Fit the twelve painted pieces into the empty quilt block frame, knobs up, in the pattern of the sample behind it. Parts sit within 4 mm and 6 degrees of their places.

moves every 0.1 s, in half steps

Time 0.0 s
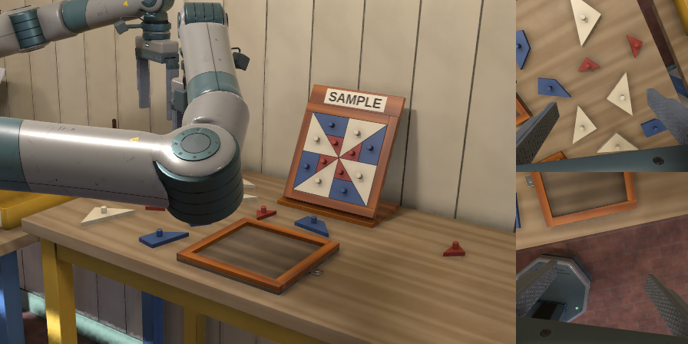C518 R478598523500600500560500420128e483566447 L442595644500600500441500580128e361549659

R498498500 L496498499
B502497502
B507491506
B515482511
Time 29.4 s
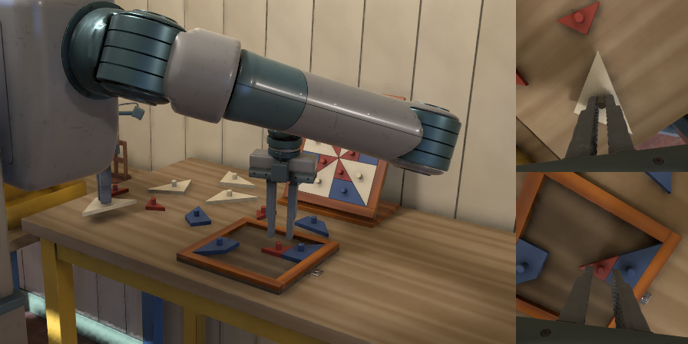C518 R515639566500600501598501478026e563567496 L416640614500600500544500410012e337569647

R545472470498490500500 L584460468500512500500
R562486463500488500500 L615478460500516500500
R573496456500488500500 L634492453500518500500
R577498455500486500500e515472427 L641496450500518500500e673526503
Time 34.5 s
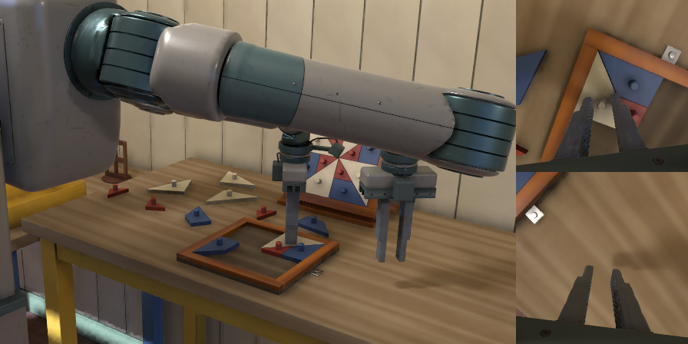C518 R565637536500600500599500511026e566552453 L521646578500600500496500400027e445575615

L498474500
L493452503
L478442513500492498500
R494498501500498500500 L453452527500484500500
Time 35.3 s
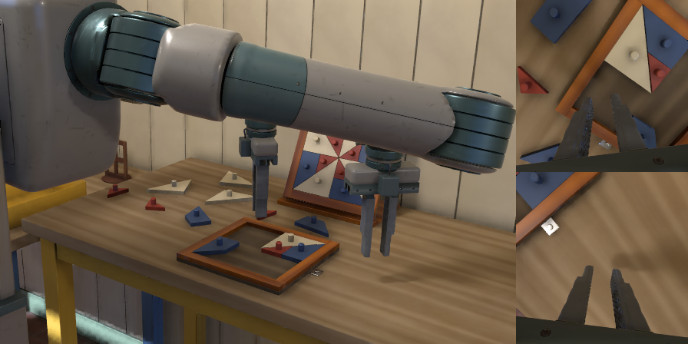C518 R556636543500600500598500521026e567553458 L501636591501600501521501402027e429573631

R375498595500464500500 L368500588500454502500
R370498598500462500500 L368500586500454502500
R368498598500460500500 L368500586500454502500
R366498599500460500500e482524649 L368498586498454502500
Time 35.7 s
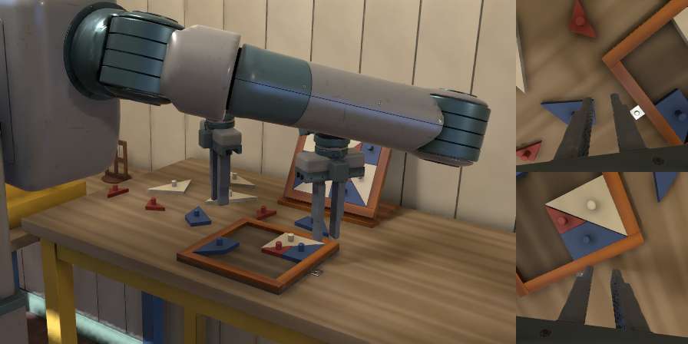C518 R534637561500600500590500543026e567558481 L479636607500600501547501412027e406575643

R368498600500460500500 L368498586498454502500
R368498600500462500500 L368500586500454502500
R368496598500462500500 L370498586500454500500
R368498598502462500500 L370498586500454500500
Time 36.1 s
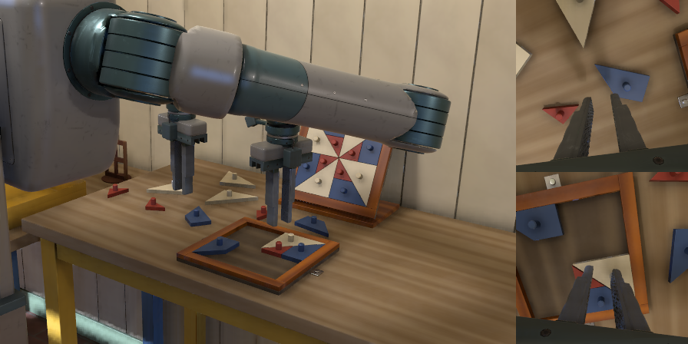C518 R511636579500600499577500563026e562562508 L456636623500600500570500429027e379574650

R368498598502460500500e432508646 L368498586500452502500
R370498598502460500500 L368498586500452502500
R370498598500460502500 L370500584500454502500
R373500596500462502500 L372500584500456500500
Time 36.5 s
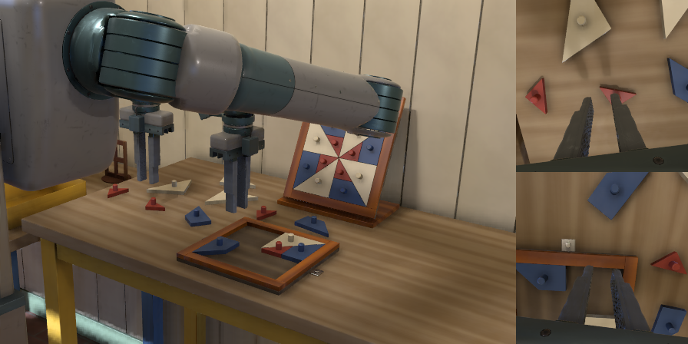C518 R489637597500600499560501580026e549563533 L433636639500600500588500452027e352571650

R379508591502464500500 L379510579502458500500
R391518581502468500500 L392520571502460500500
R412526564504474501500 L413528556502468502500
R436526547502480500500 L437524541500476502500
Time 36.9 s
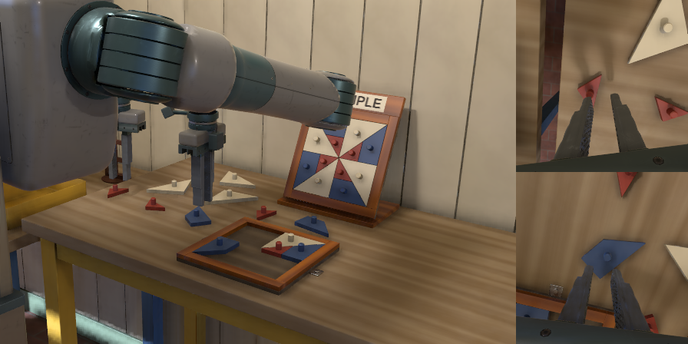C518 R470640612500600499543501590026e532565552 L415640651500600500596500473027e332567646

R464518527502488500500 L464516523
L484506510502494500500
hold
hold
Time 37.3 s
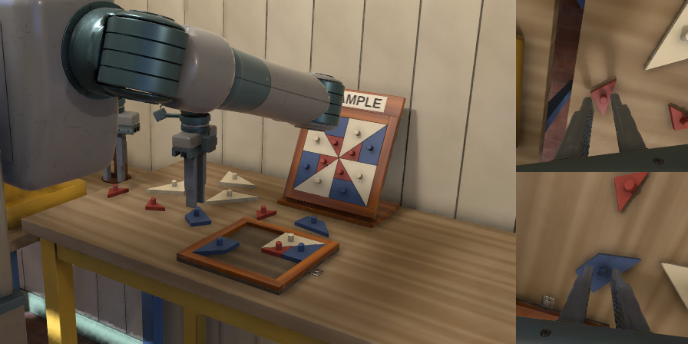C518 R467642614500600499540501592026e527567555 L412642654500600500597500477027e328566645

hold
hold
R500500498
R503500496 L503498494
hold
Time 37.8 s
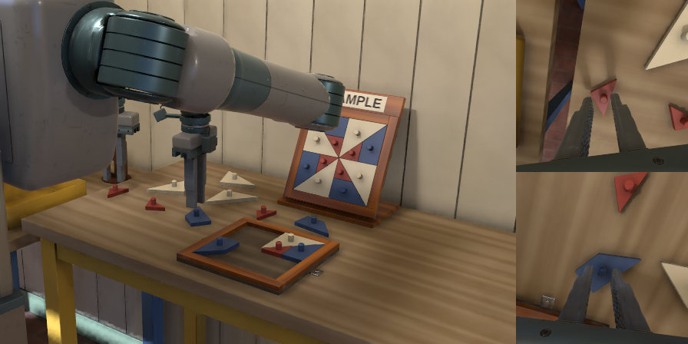C518 R467642614500600499540500592026e527567555 L412642654500600501597500477027e328566645

R503498494
hold
hold
hold
R500510498
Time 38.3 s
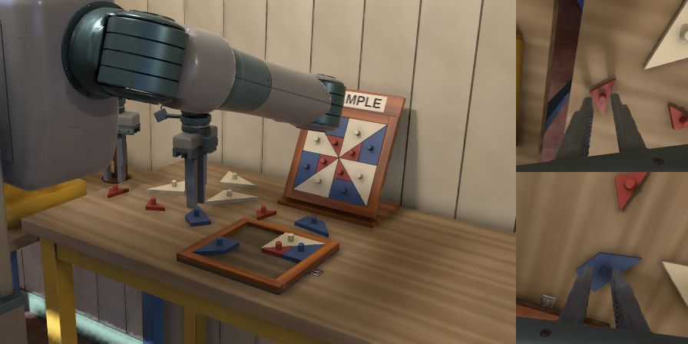C518 R467642614500600499540500592026e528567555 L412642653500600501597500477027e328566645

R500520498
R501526496
R500524498
R500518498
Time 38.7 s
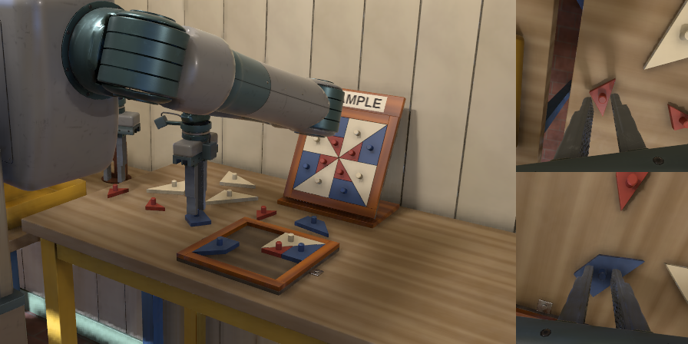C518 R468647614500600499540500592026e527569554 L412642653500600501597500477027e328566645

R501510496
R501504496
hold
hold
R500498498502500500474
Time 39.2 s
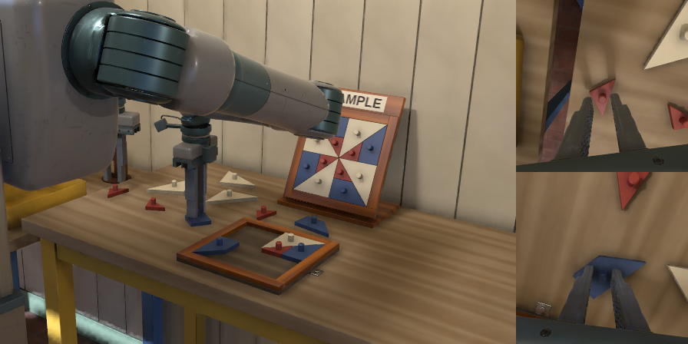C518 R467648614500600499540500592026e527570554 L412642653500600501597500477027e328566645

hold
hold
hold
hold
hold
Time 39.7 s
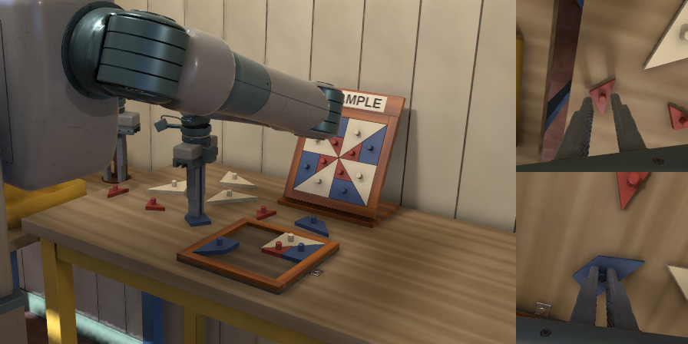C518 R467648614500600500540500592011e527570554 L412642653500600501597500477027e328566645

R500474498
R503452494500498500500e509468505
R520436485500492500500
R543440470500482500500
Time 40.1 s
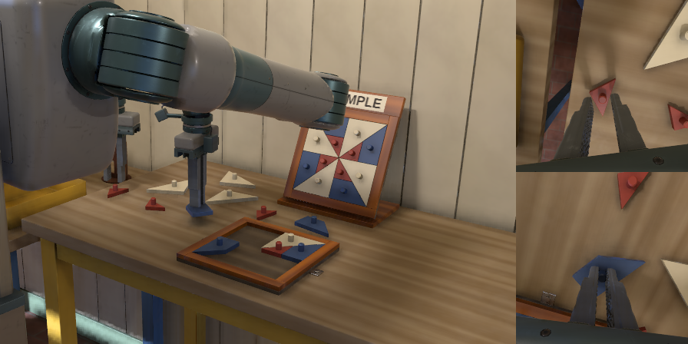C518 R469640613500600501537499593011e529566554 L412642654500600500597500477027e328566645

R576458451500468500500
R603478434500454500500
R621492423498448500500
R623498419498446500500
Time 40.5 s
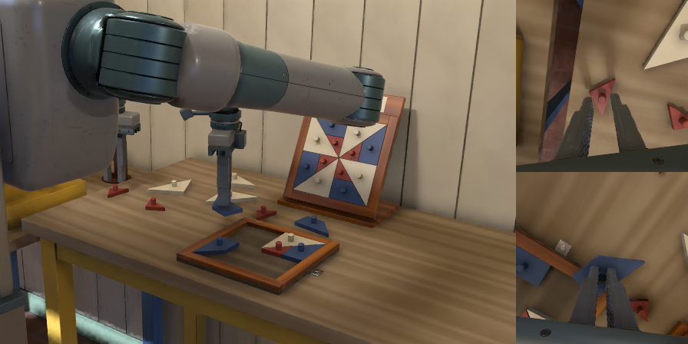C518 R487636602500600501511499599011e543561542 L413642653500600501597500477027e328566645

R617498422498448500500
R603500430498454500500
R581502445500464500500e547482428
R556508462500474500500
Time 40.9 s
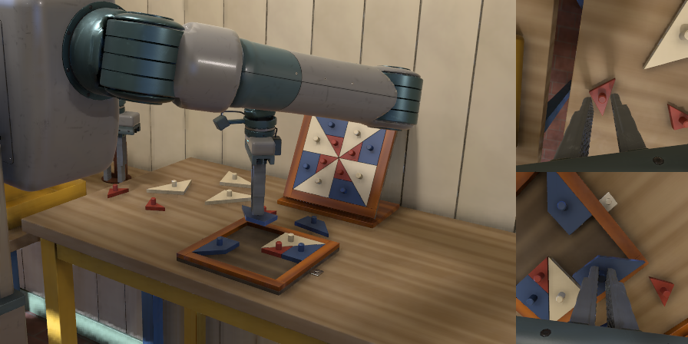C518 R504637590500600500484500599011e555558525 L412642653500600501597500477027e328566645

R532522478
R514538490
R503534494
hold
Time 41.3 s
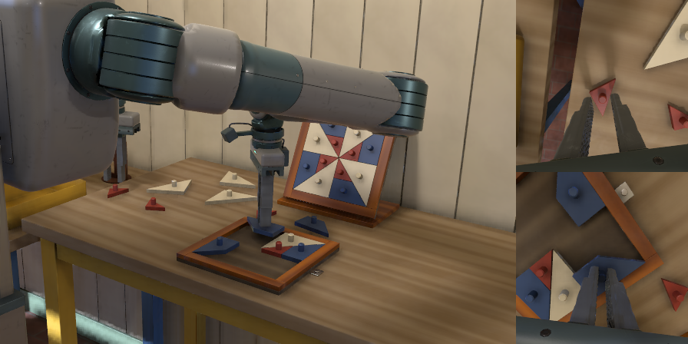C518 R507642589500600500481500598011e557559521 L412642654500600501597500477027e328566645

hold
R500498498
hold
L500500498
R500498500 L500510498
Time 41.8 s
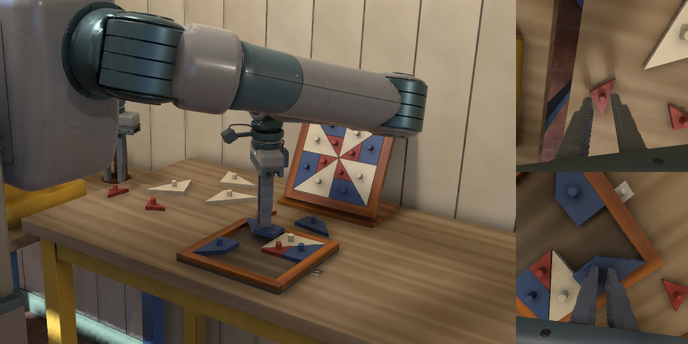C518 R507643589500600500481500598011e557560521 L412642653500600501597500477027e328566645

R502498500500502500500 L500520498
R500500500 L498526498
R500504498500502500500 L500524498
R500508498 L500516498500500500500
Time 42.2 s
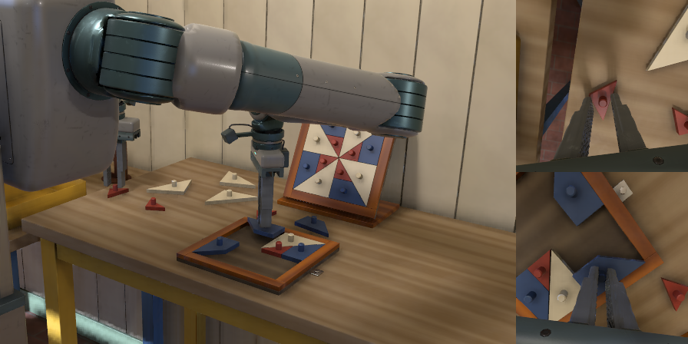C518 R507643589500600500482500598011e556560521 L412646654500600500597500477027e328568644

R501512496 L500508498
R500514498 L500502498
R502514498
hold
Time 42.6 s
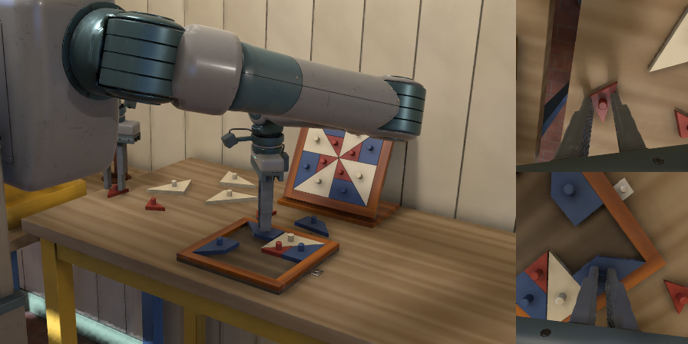C518 R507645589500600500482500598011e556561521 L412648654500600500597500477027e329569644

hold
hold
R500500498500500500514 L501498496500500500473
hold
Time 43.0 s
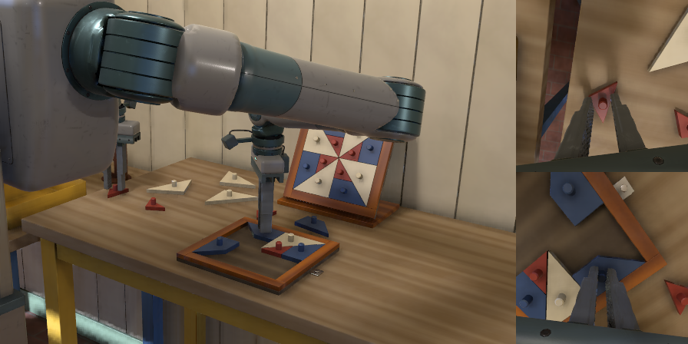C518 R507646589500600500482500598025e556562521 L412648654500600500597500477012e329569644

hold
L500498498
hold
hold
R500474498 L500474498
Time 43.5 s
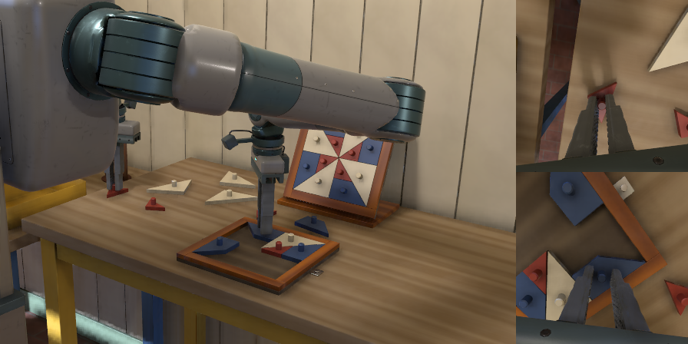C518 R507646589500600500482500598025e556562521 L412648653500600500597500477012e329569644

R503452496 L503452494500502500500
R515444496500498500500 L519436483500514500500e516476515
R531452494500494500500 L542440464500528500500
R556470492500488500500 L576458438500550500500
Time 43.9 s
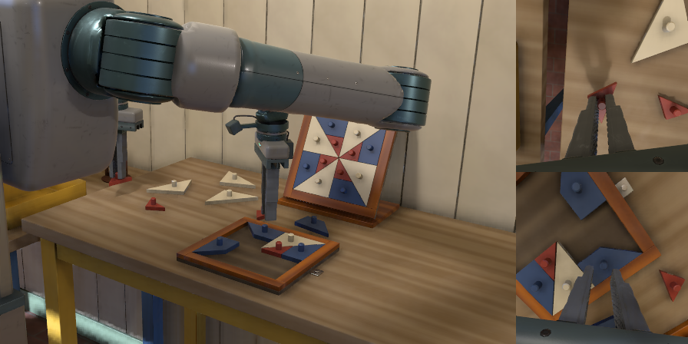C518 R510637589500600500480500598025e558557520 L417638650500600500594500466012e331565646

R574486491500484500500 L603478418500568500500
R586496491500482500500 L619492404500580502500
R588498491500482500500 L624496399500586500500
R588498491500480500500 L624498397500586500500e649524516
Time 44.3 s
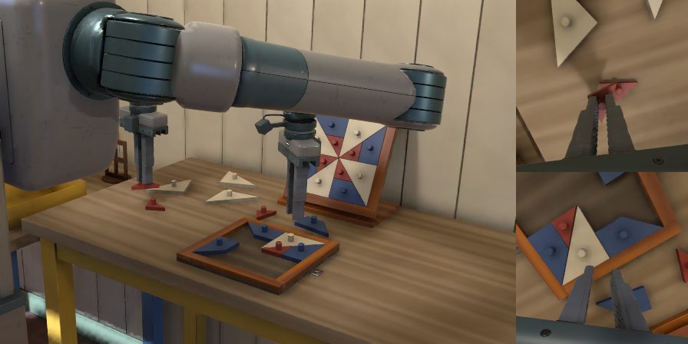C518 R525637587500600500469500595025e561554513 L437636634500600500567501426012e351571650

R588498491502480500500 L622498397500586500500
R588498491502480500500e513488470 L622498399500584498500
R588498491500482500500e513484470 L622498399498584498500
R588498491500482498500 L622498399498584498500
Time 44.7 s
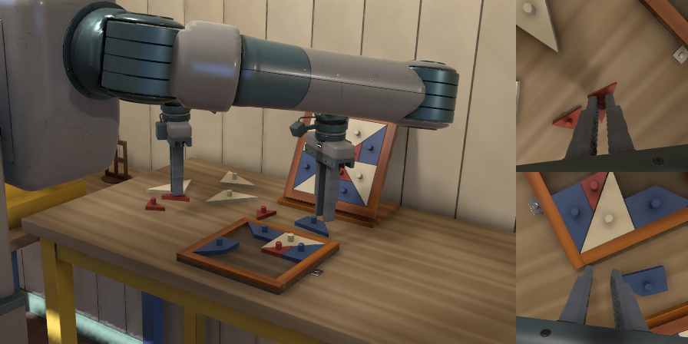C518 R539637586499600500459500591025e564552506 L456636618500600500528500404012e378573650

R586498491500482498500 L622498399500584500500
R586498491500480498500 L622496399500586498500
R586498493500480500500 L622496399500586498500
R582498492500482500500 L622498399500586498500
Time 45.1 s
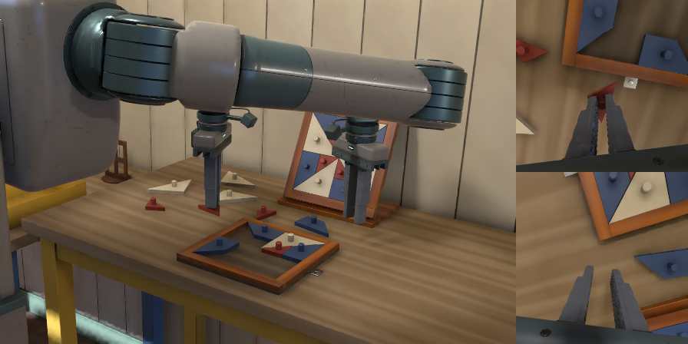C518 R557637584499600500447500585025e565551502 L481636598500600500469500405012e406573644

R572498492500484498500 L620498400500584498500
R557496494500488498500 L613498408500578498500
R543496496500490498500 L601498416498570498500
R525496498 L576500436498554498500
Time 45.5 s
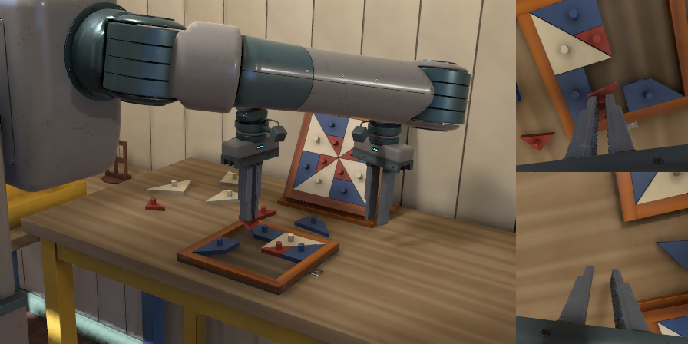C518 R567637583499600500441500581025e566551500 L500637581499600500430500429012e429570632

L551506455500538498500
L526522477500522498500
L509536491
L500532498
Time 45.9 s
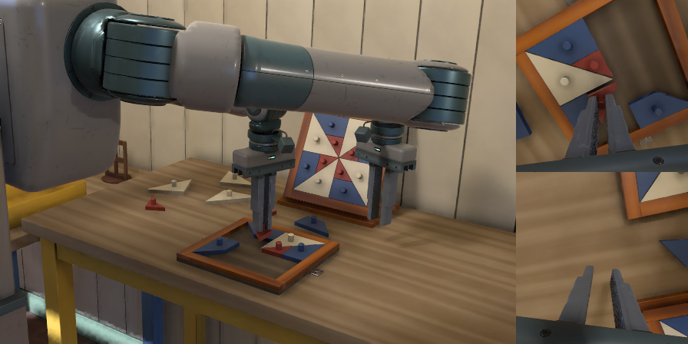C518 R568637583500600500441500580025e566551500 L505641577500600500421500439012e436571626

hold
hold
hold
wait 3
R494496501 L494498501
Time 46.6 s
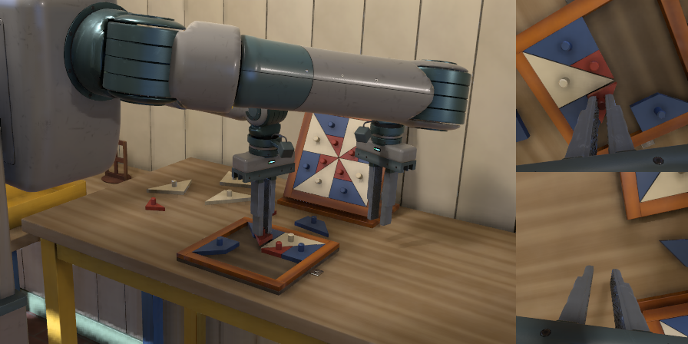C518 R568637583500600500441500580025e566551500 L506642577500600500421500439012e436572626

hold
hold
hold
hold
L500500500500498500500
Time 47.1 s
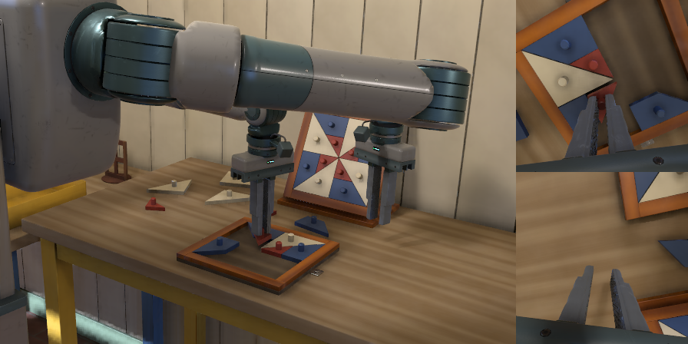C518 R567636583500600500441500580025e566550500 L505642577500600500421500439012e436572626

L500504502500496500500
L500508502
L498512500
L500514502
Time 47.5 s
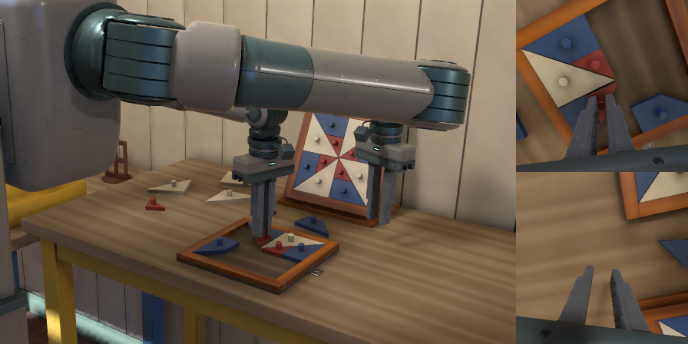C518 R567636583500600500441500580025e566550500 L505644578500600500422500438012e436573626

L502512502
hold
L500502502
hold
L498500502500500498500
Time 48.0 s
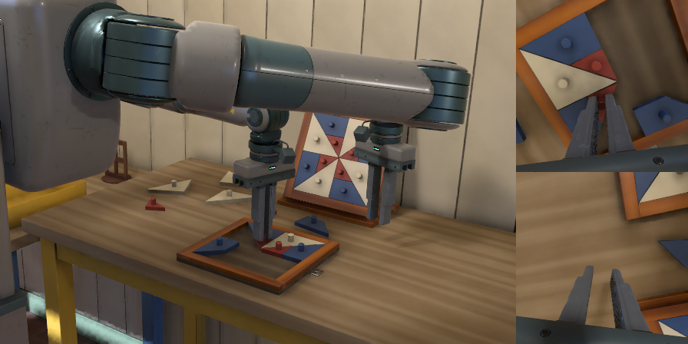C518 R567636583500600500441500580025e566550500 L506646578500600500422500438012e436574625

hold
hold
L498500502500500500515
hold
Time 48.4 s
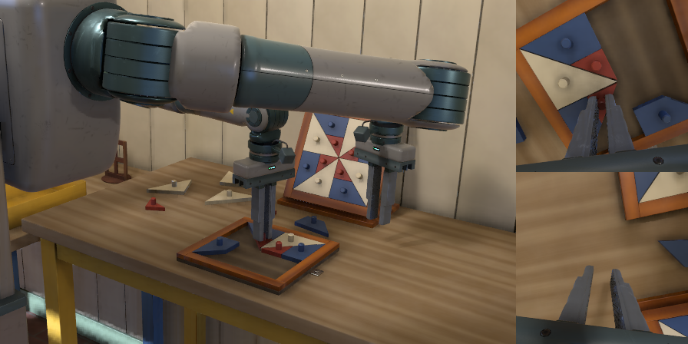C518 R567636583500600500441500580025e566551500 L506646578500600500422500437020e435574626

hold
hold
L498496498
hold
hold
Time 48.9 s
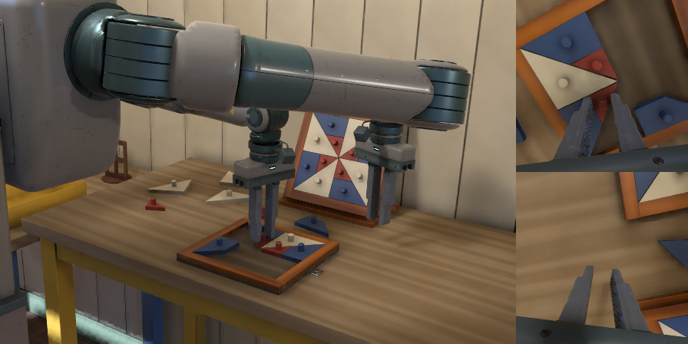C518 R567636583500600500441500580025e566550500 L506646578500600500422500437027e436574625

hold
L498476500
L495454503
L487444520500498498500
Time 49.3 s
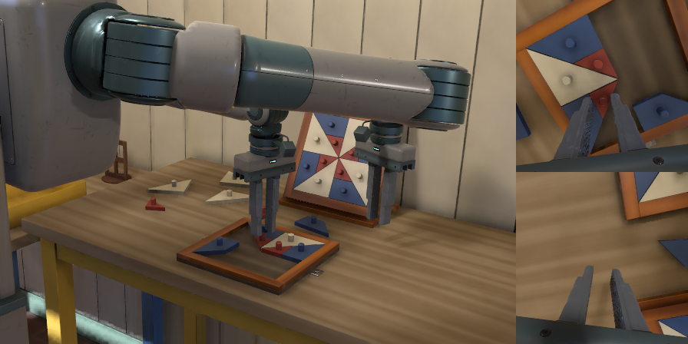C518 R567636583500600500441500580025e566550500 L506641578500600500422500437027e436572626

L473452545500496500500
L455470582500494500500
L441484615500492500500
L430496633500490500500
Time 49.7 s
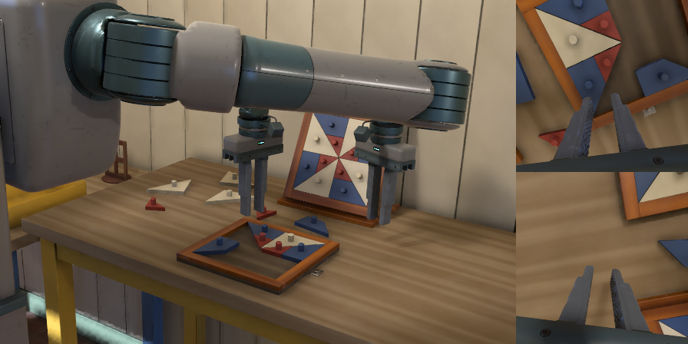C518 R567636583500600500441500580025e566551500 L500636591501600500424501435027e427568635

R494498501 L427498637500490500500
R476498509 L427498637500488502500
R450498521 L427498637500490502500
R413498540e484502550 L427498639500490500500
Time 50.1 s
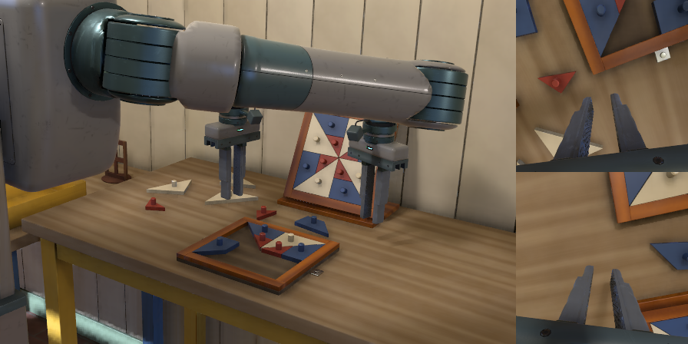C518 R562637586500600500441500581025e565551502 L487636618500600500429500430027e408565646

R383498555e478500569 L427498639500490500500
R365496567 L427498639500488500500
R362498573 L427498639502490500500
R365498577 L429498637502490500500
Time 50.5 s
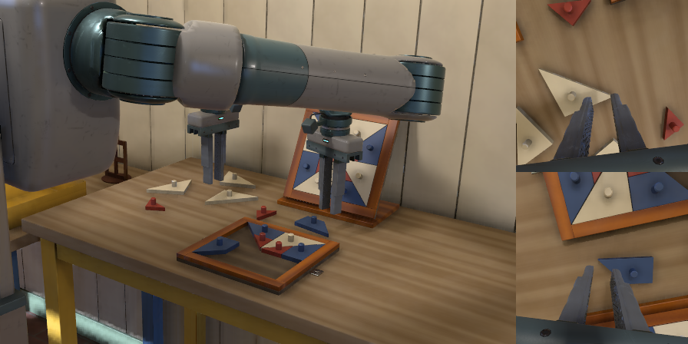C518 R543636596500600500441501580025e561551515 L476636640500600500433500426027e391562652

R367498579 L429498637502490500500
R370498586e435510610 L429498635500490500500
R375498591e427506611 L429498637500488500500
R378498597502500500500 L429498637502488500500
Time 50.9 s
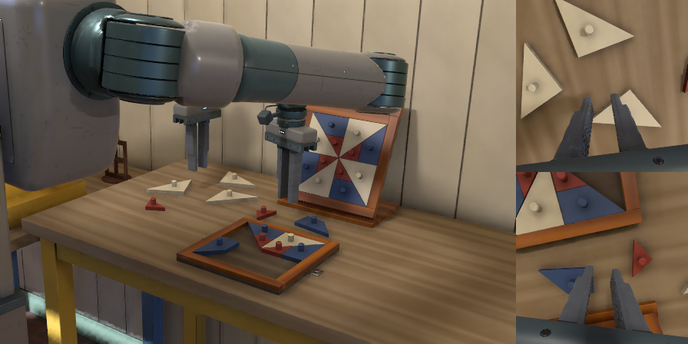C518 R518636614500600499441501580025e551553534 L463636668500600499439499421027e379560654

R382498602 L429498635502490500500
R385498608 L435496628502490500500
R391498611 L441496615502492500500
R399508606 L452496590502492500500
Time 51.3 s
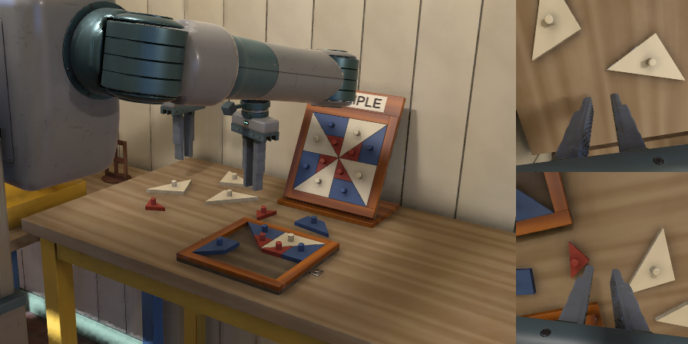C518 R500637631500600499441501581025e533555554 L453637688500600499443499418027e374558655

R411520598e374516586 L464496567
R430526579e387516570 L480496538
R449526559
R471516532
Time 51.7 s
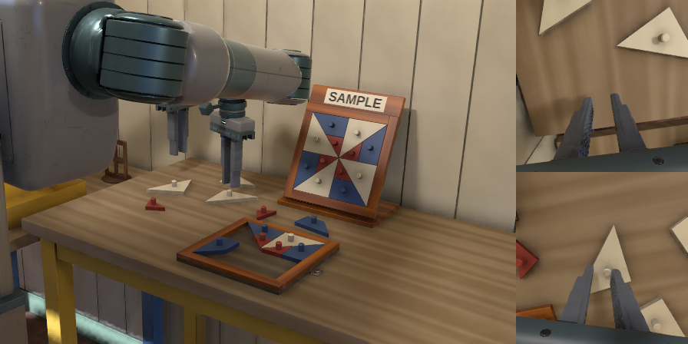C518 R486641647500600499441501580025e513558568 L448637698500600499445500417027e374557655

R490506513
hold
hold
hold
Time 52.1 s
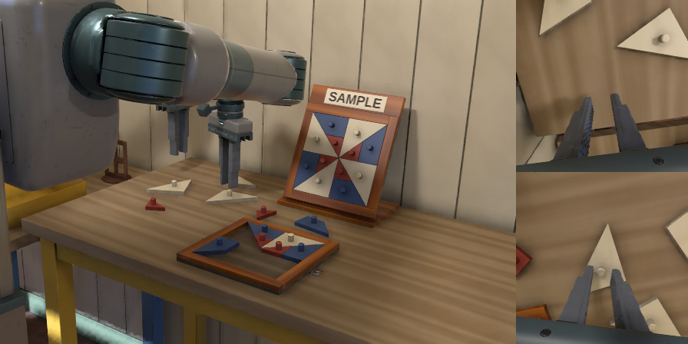C518 R485642649500600500441500580025e511558569 L448636697500600500445500417027e374557655

hold
hold
L501498496
R503498494 L503496494
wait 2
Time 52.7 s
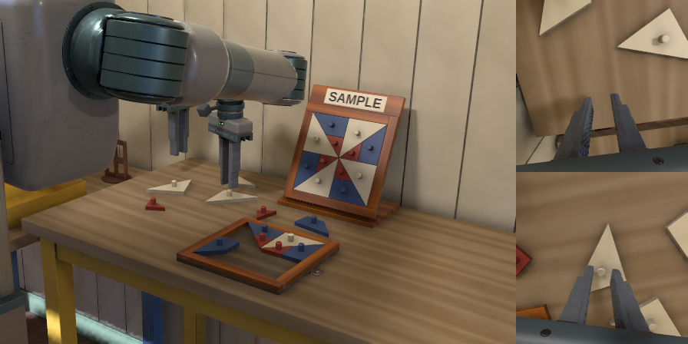C518 R485642649500600500441500580025e511558569 L448636697500600500445500417027e374557655

hold
hold
R501510496
R501520496
R501526496
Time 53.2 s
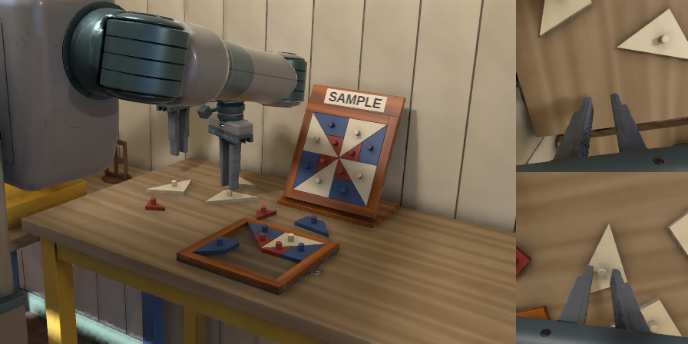C518 R485643649500600500441500580025e511559569 L448636697500600500445500417027e374557655

R498524498
R498518498
R500510498
R501502496
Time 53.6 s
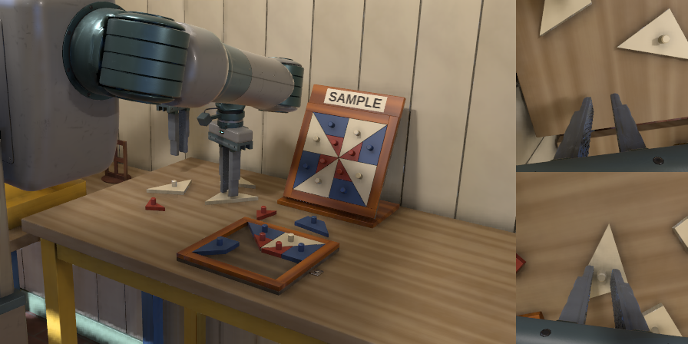C518 R485648649500600500441500581025e509562569 L448636697500600500445500417027e374557655

hold
R501498496500500500474
hold
hold
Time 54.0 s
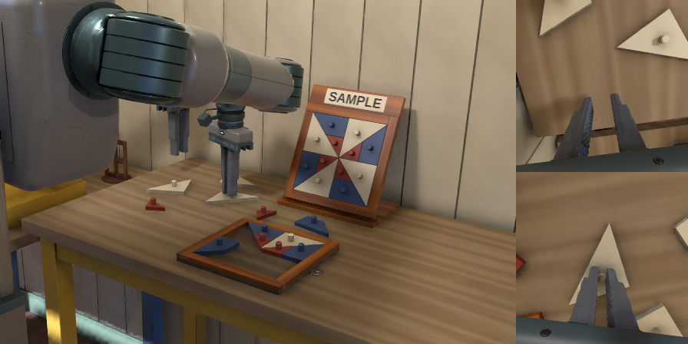C518 R485648649500600500441500581012e509562569 L448636697500600500445500417027e374557655

hold
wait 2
R499474496
R499452492
R508434475500510500500
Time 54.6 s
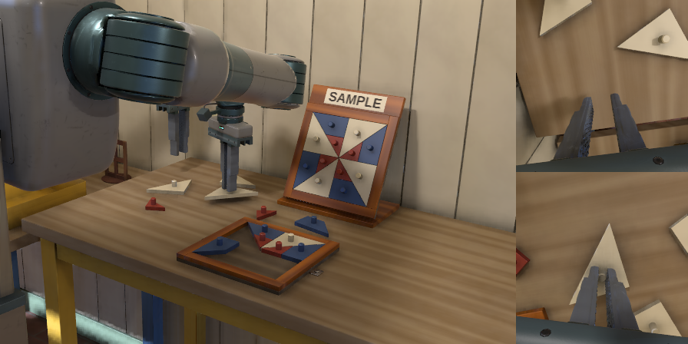C518 R485643649500600500441500581011e510560569 L448636697500600500445500417027e374557655

R516438448500524500500e563466473
R530458409500544500500e595476447
R538478378500560502500 L501498496
R543494357498570502500
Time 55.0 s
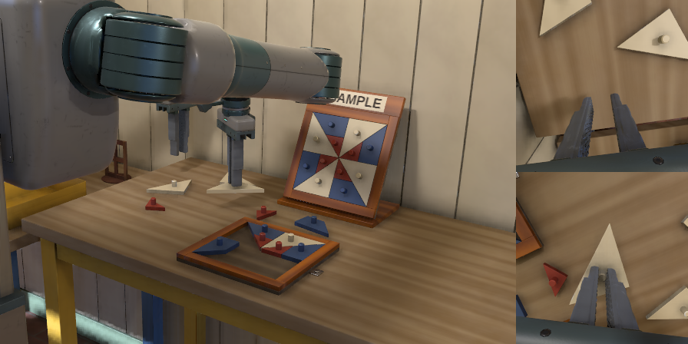C518 R490636633501600501465499594011e526555560 L448636697500600500445500417027e374557655

R544498351498572502500
R545498349498572502500
R545500349498574502500e593508392
R545500349498574502500
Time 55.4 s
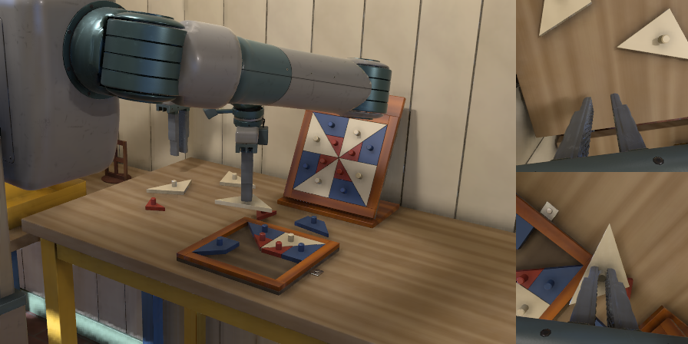C518 R497636611501600502503498600011e545557541 L448637697500600500445500417027e374557655

R544500351496574501500 L503496496
R544500351498574502500 L516496486
R546500351498574502500 L534496473
R547500349498574502500 L563498455
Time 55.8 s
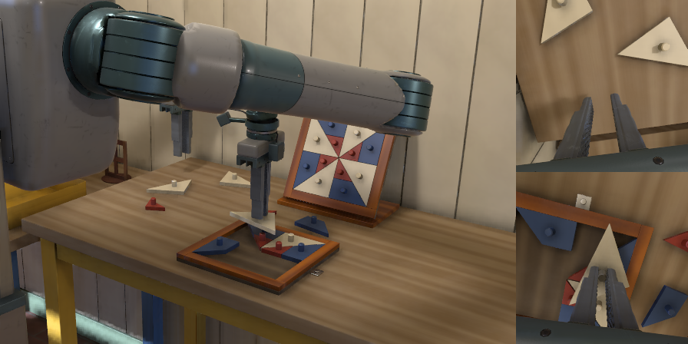C518 R505636582500600501551499586011e558559519 L452636695500600500445500417027e376557655

R546500351498572502500 L589498442
R543500359498568502500 L610498441
R539502374498562502500e530498377 L617500449
R528502403498548500500 L617510461
